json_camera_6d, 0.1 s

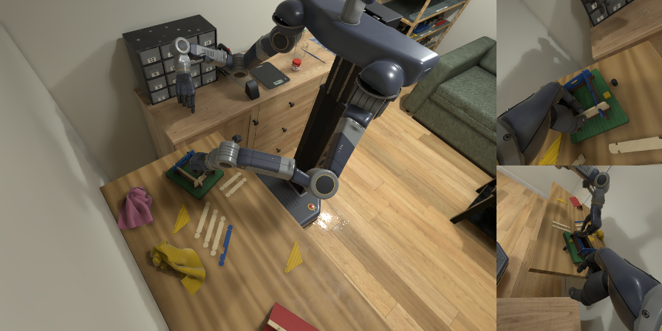R -243 -252 1097, -4 69 72, 24 71 -67, 21, tips 15 22 124, 15 72 126, 6 43 74, -10 40 66, -21 39 60. L -169 25 978, -8 57 81, 86 46 -24, 0, tips 15 -36 124, 17 -52 126, 6 -43 72, -10 -41 64, -21 -39 58. Base. Camera 904, 8 -57 -82
{"right": {"position": [-0.243, -0.252, 1.097], "rotation": [0.970, -0.147, 0.195, 0.241, 0.706, -0.666], "gripper": 0.021, "thumb": [0.015, 0.022, 0.124], "index": [0.015, 0.072, 0.126], "middle": [0.006, 0.043, 0.074], "ring": [-0.010, 0.040, 0.066], "little": [-0.021, 0.039, 0.060]}, "left": {"position": [-0.169, 0.025, 0.978], "rotation": [0.508, -0.679, 0.530, 0.858, 0.457, -0.237], "gripper": 0.000, "thumb": [0.015, -0.036, 0.124], "index": [0.017, -0.052, 0.126], "middle": [0.006, -0.043, 0.072], "ring": [-0.010, -0.041, 0.064], "little": [-0.021, -0.039, 0.058]}, "base": [0.000, 0.000, 0.000]}

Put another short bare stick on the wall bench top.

{"right": {"position": [-0.243, -0.252, 1.097], "rotation": [0.970, -0.147, 0.196, 0.241, 0.706, -0.665], "gripper": 0.021, "thumb": [0.015, 0.022, 0.124], "index": [0.015, 0.072, 0.126], "middle": [0.006, 0.043, 0.074], "ring": [-0.010, 0.040, 0.066], "little": [-0.021, 0.039, 0.060]}, "left": {"position": [-0.168, 0.021, 0.972], "rotation": [0.508, -0.679, 0.530, 0.858, 0.456, -0.237], "gripper": 0.000, "thumb": [0.016, -0.039, 0.123], "index": [0.017, -0.049, 0.125], "middle": [0.006, -0.043, 0.070], "ring": [-0.010, -0.041, 0.064], "little": [-0.021, -0.039, 0.057]}, "base": [0.000, 0.000, 0.000]}
